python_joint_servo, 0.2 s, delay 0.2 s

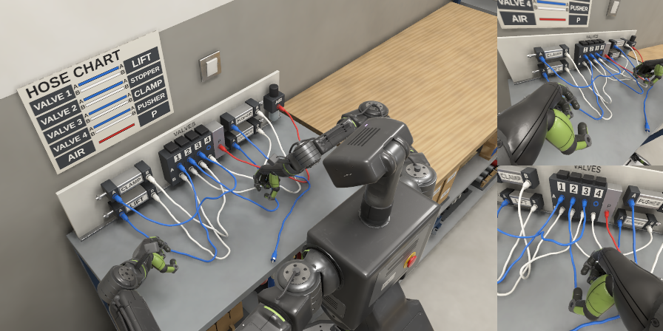R joints 84 37 -83 130 54 -79 114, 408 -13 102, -5 47 -88, 98 -16 -14, 14, tips 17 26 106, 17 68 107, 7 43 74, -10 40 66, -21 39 59. L joints 81 100 -76 109 137 -60 -1, 360 345 181, -17 -65 -74, -97 25 0, 14, tips 17 -26 106, 17 -68 108, 6 -43 74, -10 -40 66, -22 -39 60. Torso joints 381. Base. Camera -284 616 1147, 55 -46 -70, -67 -74 -4
right.servo_j([1.471, 0.648, -1.454, 2.267, 0.940, -1.387, 1.990])
right.gripper.move(0.014)
right.move_thumb(0.017, 0.026, 0.106)
right.move_index(0.017, 0.068, 0.107)
right.move_middle(0.007, 0.043, 0.074)
right.move_ring(-0.010, 0.040, 0.066)
right.move_little(-0.021, 0.039, 0.059)
left.servo_j([1.416, 1.754, -1.319, 1.909, 2.385, -1.049, -0.020])
left.gripper.move(0.014)
left.move_thumb(0.017, -0.026, 0.106)
left.move_index(0.017, -0.068, 0.108)
left.move_middle(0.006, -0.043, 0.074)
left.move_ring(-0.010, -0.040, 0.066)
left.move_little(-0.022, -0.039, 0.060)
torso.move(0.381)
base.move(0.000, 0.000, 0.000)

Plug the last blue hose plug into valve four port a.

right.servo_j([1.408, 0.621, -1.557, 2.362, 0.838, -1.118, 1.665])
right.move_middle(0.007, 0.044, 0.073)
left.servo_j([1.428, 1.753, -1.317, 1.908, 2.381, -1.059, -0.008])
left.gripper.move(0.015)
left.move_index(0.017, -0.068, 0.107)
left.move_little(-0.021, -0.039, 0.060)
torso.move(0.376)
